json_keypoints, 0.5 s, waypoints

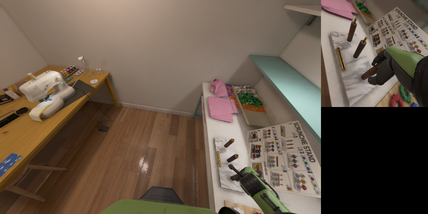R 282 -433 867, -1 0 -100, 54 -84 0, 39, tips 15 19 125, 24 74 126, 6 74 125, -10 40 66. Base. Head 5 48. Camera 128 6 1584, 67 6 -74, 9 -100 0
{"arm": {"points": [282.6, -433.1, 987.3, 266.0, -408.0, 867.4, 297.8, -458.2, 867.2], "thumb": [15.2, 19.3, 124.5], "index": [23.7, 73.9, 125.6], "middle": [6.0, 73.5, 125.0], "ring": [-9.8, 40.5, 65.9]}, "base": [0.0, 0.0, 0.000], "head": [0.086, 0.837]}

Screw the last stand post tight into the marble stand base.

{"arm": {"points": [283.1, -433.6, 986.1, 254.7, -422.4, 866.3, 309.7, -444.9, 865.9], "thumb": [15.3, 19.3, 124.5], "index": [23.6, 74.5, 125.5], "middle": [5.9, 73.6, 125.0], "ring": [-9.8, 40.6, 65.3]}, "head": [0.087, 0.840]}
